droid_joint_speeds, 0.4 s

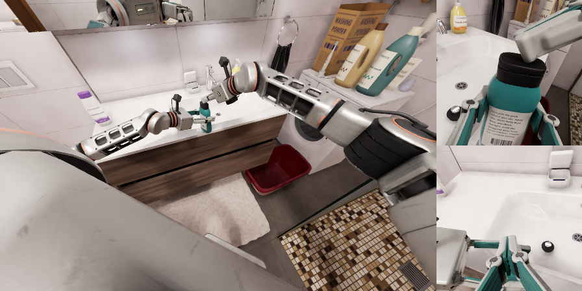R joints 85 -12 -83 55 -103 47 -23, 623 318 1019, 22 77 -59, 96 -28 0, 0. L joints 11 57 -20 116 -146 32 7, 634 319 924, 85 -41 -35, -43 -90 0, 57. Torso joints 280. Head 24 49. Camera 121 31 1364, 60 27 -75, 41 -91 0

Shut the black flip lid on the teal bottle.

[0.00, 0.15, 0.17, 0.16, 0.14, -0.03, -0.18, 0.72, 0.00, 0.01, 0.01, 0.02, 0.00, 0.01, 0.01, 0.67, 0.000, 0.00, 0.00]
